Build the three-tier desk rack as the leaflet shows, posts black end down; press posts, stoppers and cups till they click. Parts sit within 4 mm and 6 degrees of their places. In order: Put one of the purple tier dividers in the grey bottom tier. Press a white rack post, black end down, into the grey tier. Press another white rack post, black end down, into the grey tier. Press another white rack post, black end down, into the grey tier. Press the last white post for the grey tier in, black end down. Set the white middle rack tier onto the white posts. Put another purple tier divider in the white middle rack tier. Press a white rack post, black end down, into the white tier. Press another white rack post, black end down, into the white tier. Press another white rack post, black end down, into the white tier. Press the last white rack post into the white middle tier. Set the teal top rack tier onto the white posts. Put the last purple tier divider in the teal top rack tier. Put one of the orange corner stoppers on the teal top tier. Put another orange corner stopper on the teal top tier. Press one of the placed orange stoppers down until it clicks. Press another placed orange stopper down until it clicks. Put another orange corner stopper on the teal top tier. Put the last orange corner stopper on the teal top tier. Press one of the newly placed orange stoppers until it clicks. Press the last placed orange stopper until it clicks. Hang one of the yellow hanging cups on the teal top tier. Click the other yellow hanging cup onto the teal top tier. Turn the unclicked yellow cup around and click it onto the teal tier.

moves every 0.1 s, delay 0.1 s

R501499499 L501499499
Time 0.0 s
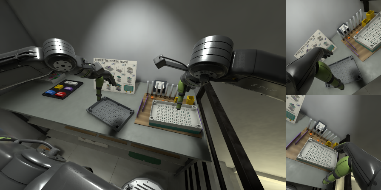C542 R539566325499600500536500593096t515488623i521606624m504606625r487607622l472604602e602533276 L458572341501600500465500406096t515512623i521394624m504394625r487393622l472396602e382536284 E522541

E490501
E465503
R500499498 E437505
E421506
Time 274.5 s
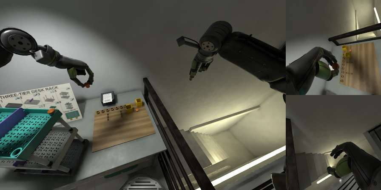C544 R565567362499600499547501588035t515522624i524572625m506572625r490541566l479539559e610541292 L433567343501600499437500422017t516469624i523436625m506438625r490457556l478458551e375537264 E500543

Lt501488497i499507498m500504498
hold
Lt501489497
B500501501
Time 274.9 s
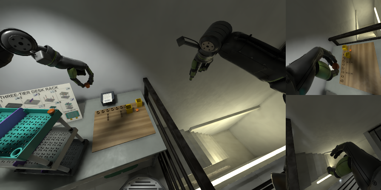C544 R565567362499600499547501588035t515522624i524572625m506572625r490541566l479539559e610541292 L433567343501600499437500422016t516469624i523436625m506438625r490457556l478458551e375537264 E500543

R498499499 B500508510
B500520525
B499533541
B499544554
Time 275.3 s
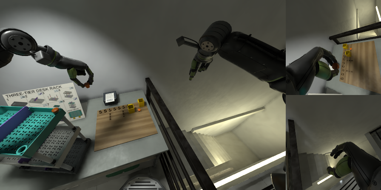C544 R563567362498600499547501588035t515522624i524572625m506572625r490541566l479539559e603541295 L432566343500600500437499422016t516469624i523436625m506438624r490457556l478458551e369538261 E500543

B498549560
B498549560
B499543553
R508500496 Lt500489497 B500533541
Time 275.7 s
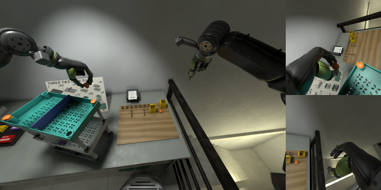C544 R565566362500600499547501588035t515522624i524572625m506572625r490541566l479539559e609541293 L433568343501600499437500422016t516469624i523436625m506438624r490457556l478458551e374537262 E500543

B499519524
hold
hold
hold
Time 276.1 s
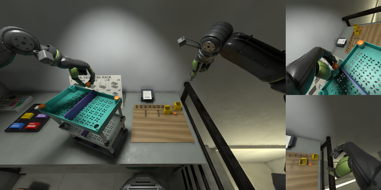C543 R567567363499600499547501588035t515522624i524572625m506572625r490541566l479539559e614541292 L436567344501600500437500422016t515469624i523436625m506438625r490457556l478458551e379537267 E500543

hold
L493501499
hold
hold
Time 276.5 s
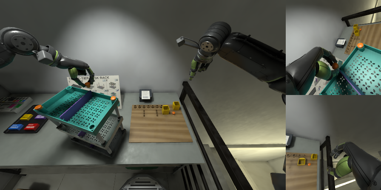C543 R565567363499600499547501588035t515522624i524572625m506572625r490541566l479539559e610541293 L434567344501600499437500422016t515469624i523436625m506438625r490457556l478458551e376537265 E500543

hold
hold
hold
R501507500500502500500t500502500i500499500m500498500
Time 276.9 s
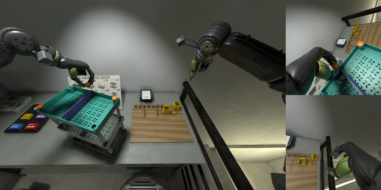C543 R565567363499600499547501588035t515522624i524572625m506572625r490541566l479539559e611541293 L434567344501600499437500422016t515469624i523436625m506438625r490457556l478458551e376537266 E500543

R500516502500504500500t501507499i499497499m500496499r500500498l500500498
R499531505500507500500t500503500i500498500m500498500r500500499l501500500
R500543506500510500500t500499500i500500501m500501500r500499500l500500501
R501541505500510500500i500501501r500500501l500500501 L500499499
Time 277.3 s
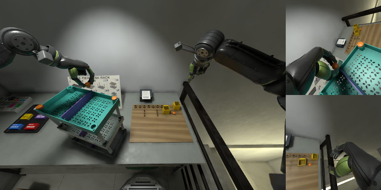C543 R565577365499600499554501584029t515526624i524570625m506569625r490540565l479539559e610547295 L434567344501600500437500422016t515469624i523436625m506438625r490457556l478458551e376537266 E500543

R501533504501508500500 L500498498
R501528503501507500500e495509505
R501527502500506500500
R502526503500506500500 L501498498
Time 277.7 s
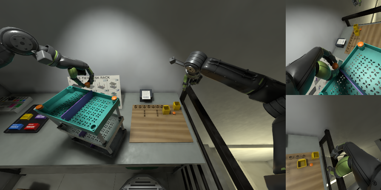C543 R565592367499600500564501577033t515523624i523571626m506571625r490540566l479539560e608552297 L433567344501600500437500422016t515469624i523436625m506438625r490457556l478458551e376537265 E500543

R503527503500507500500
R502527503500507500500 L501498499
R501527502500506500500 L500498498
R501527502500506500500 Lt499490497m501503499
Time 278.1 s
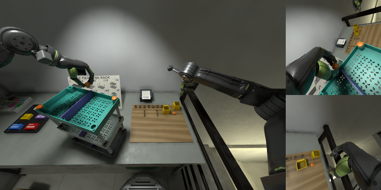C543 R566604369499600499571501570033t515523624i523571626m506571625r490540566l479539560e605558298 L434567344501600500437500422016t515469624i523436625m506438625r490457556l478458551e376537265 E500543

R501527503501507500500
R500527503501507500500e490512506
R501527503500507500500e490510506
R501527503500506500500e490510506
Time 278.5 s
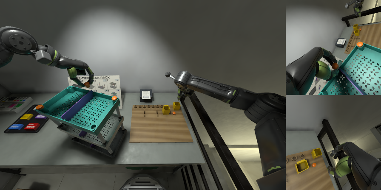C543 R566617370499600500578501562033t515523624i523571626m506571625r490540566l479539560e602563301 L433567344501600500437500422017t514469624i523436625m507437625r490457556l478458551e376537265 E500543

R501528503500506500500
R501527503501507500500 Lt502490497
R501528503501507500500
R500537504500508500500
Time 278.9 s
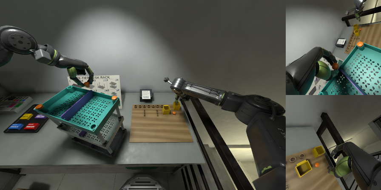C543 R567629372499600500584501554033t515523624i523571626m506571625r490540566l479539560e597569302 L433566344501600500437500422017t514469624i523436625m507437625r490457556l478458551e376537265 E500543

R500546506500508500500
R500546504500506500500 L501499499
R500540501e482519503 Lt502489497m499505499
R501528499501501500500e489511501
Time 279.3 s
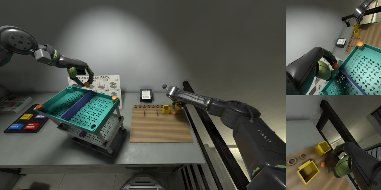C543 R566648374499600499589501545033t515523624i523571626m506571625r490540566l479539560e589579304 L434566344501600499437500422017t515469624i523436625m507437625r490457556l478458551e376537265 E500543

R501517498
R501507498
hold
hold
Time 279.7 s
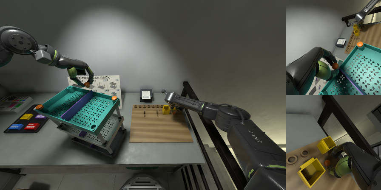C543 R566655374499600500589501545033t515523624i523571626m506571625r490540566l479539560e588581304 L434567344501600500437500422017t515469624i523436625m506438625r490457556l478458551e376537265 E500543

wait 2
R501499499 L502498499
R502499500 L503498498t501490497i499506498m500503498
hold
R501499499 L502498499
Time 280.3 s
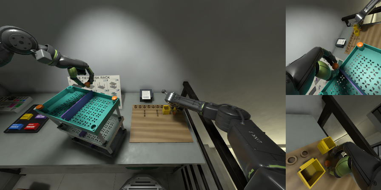C543 R567655375499600500589501545033t515523624i523571626m506571625r490540566l479539560e588581304 L434566343501600499437500422017t515469624i523436625m506438625r490457556l478458551e376537265 E500543

L501498499t501489497m500504499
Lt501488496i499507498m500505498
R501500499 Lt501487496i499508498
R501502498
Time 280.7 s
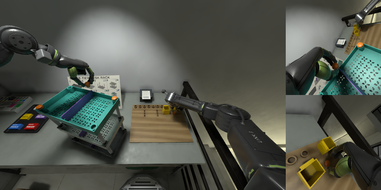C543 R567656375499600500589501545033t515523624i523571626m506571625r490540566l479539560e588581304 L434566343501600499437500422016t515468624i523436625m506438625r490457556l478458551e376537265 E500543

R501506498
R501510499500500499500
R501513499
R501513499
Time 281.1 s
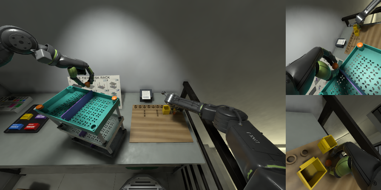C543 R567660374500600500589500545033t515523624i523571626m506571625r490540566l479539560e586583304 L434566343501600500437500422016t515468624i524436625m506438625r490457556l478458551e376537265 E500543

R501512499
R501508499
R501504499 Lt501488497i499507498
hold
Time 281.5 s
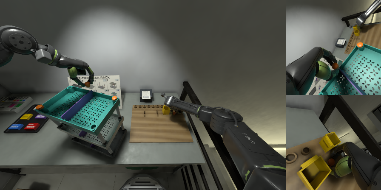C543 R567664374500600500589500545033t515523624i523571626m506571625r490540566l479539560e584585303 L434566343501600499437500422016t515468624i524436625m506438625r490457556l478458551e376537265 E500543

hold
hold
Rt500504500i500493499m500495500 Lt501489497m500504499
Lt501490497
Rt500504500i500494500m500495500 Li499506498
